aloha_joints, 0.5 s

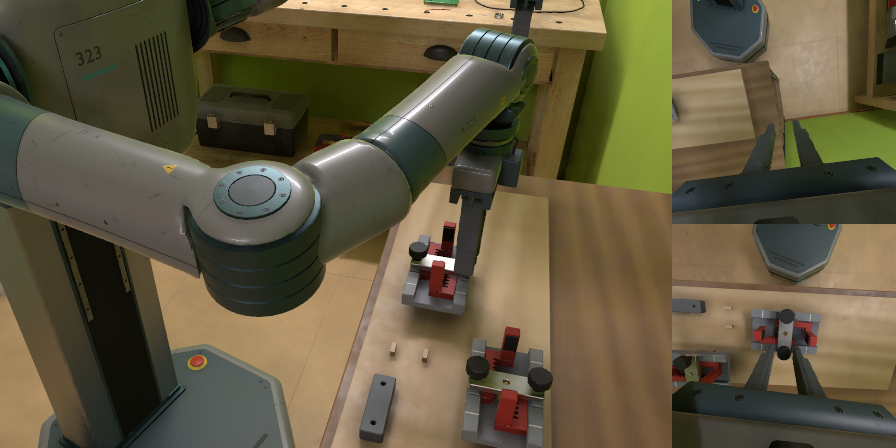R joints 87 1 -82 85 86 -98 72, 575 115 84, 0 0 -100, -19 98 0, 33. L joints 117 76 -102 108 101 -102 49, 491 501 187, 0 0 -100, -29 96 0, 33. Torso joints 653. Base. Camera 767 -527 608, -42 69 -59, 85 52 -1
[2.046, 1.328, -1.780, 1.886, 1.759, -1.774, 0.862, 0.26, 1.519, 0.019, -1.425, 1.479, 1.501, -1.707, 1.258, 0.26, 0.653, 0.000, 0.000, 0.000]

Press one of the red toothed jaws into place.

[2.046, 1.329, -1.780, 1.887, 1.759, -1.774, 0.862, 0.26, 1.542, 0.016, -1.407, 1.474, 1.523, -1.729, 1.249, 0.26, 0.653, 0.000, 0.000, 0.000]
